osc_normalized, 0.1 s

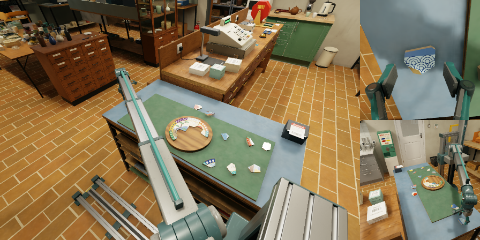R 942 -508 843, 0 0 -100, -100 9 0, 71. Base. Camera 4 102 1601, 43 -60 -68, -81 -59 0

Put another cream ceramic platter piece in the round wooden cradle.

[0.000, 0.000, 0.000, 0.000, 0.000, 0.000, -0.47, 0.000, 0.000, 0.000]
